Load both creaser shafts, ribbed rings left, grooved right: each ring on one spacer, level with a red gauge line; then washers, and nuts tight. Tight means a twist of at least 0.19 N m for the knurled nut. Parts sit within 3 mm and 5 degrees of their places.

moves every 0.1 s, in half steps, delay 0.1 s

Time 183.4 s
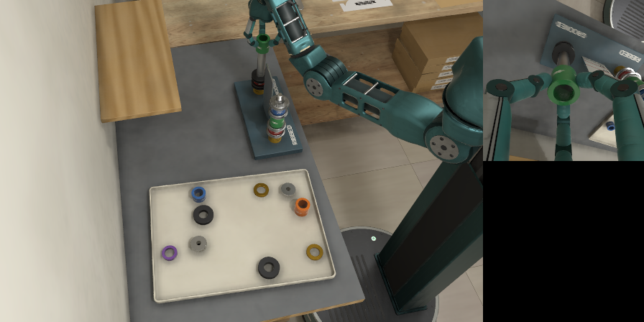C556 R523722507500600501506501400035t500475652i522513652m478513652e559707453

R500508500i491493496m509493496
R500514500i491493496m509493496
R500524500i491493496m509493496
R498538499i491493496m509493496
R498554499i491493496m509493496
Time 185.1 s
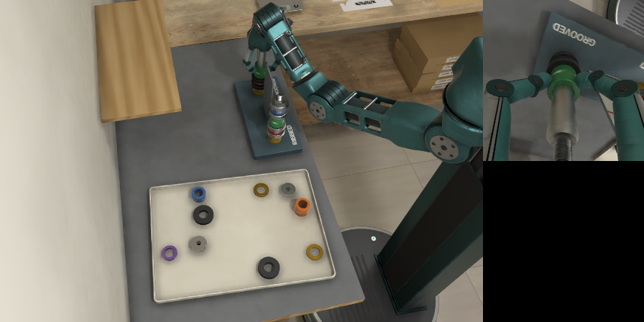C556 R522747507500600501506501400036t500474652i523513652m478513652e564724449

R498462503t500499500i501501500m499501500
R496434505500502500500t500498500i502501500m498501500
R498410503t500497500m498501500
R497400498t500492500i506504500m493504500
R493404487500496500500t500489500i510506500m490506500
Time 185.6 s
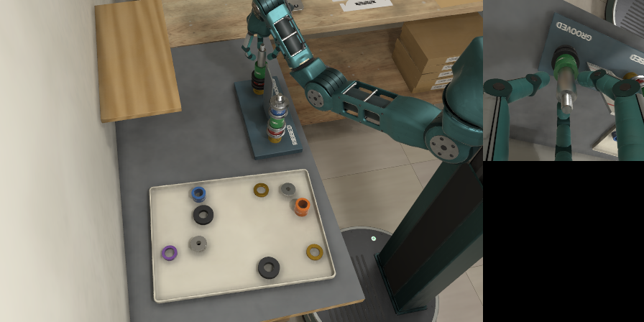C556 R522729507500600501505501400043t500469652i526515652m474515652e560711452

R483428469502492501500
R467466441504486501500t500495500
R456502416504480501500t500498500
R455528402504478501500
R460540401506478502500
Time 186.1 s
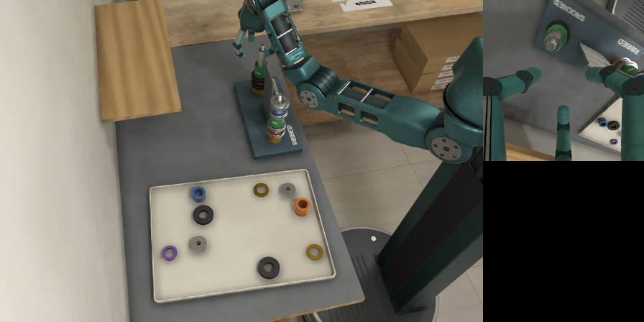C556 R513722490498600504519504402063t500460653i535520653m466520652e553714444

R469548400506478502500
R476550400504478501500
R480550398503478502500
R482548400503478502500
R482546400502478501500
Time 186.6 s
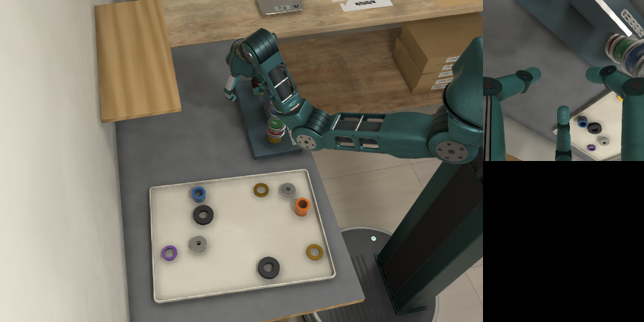C556 R506735464494599509538510408063t500460653i535520653m466520652e552732425

R480546398500476500500
R476544400500476500500
R472542400498476499500
R467540399498476499500
R463538401498476499500
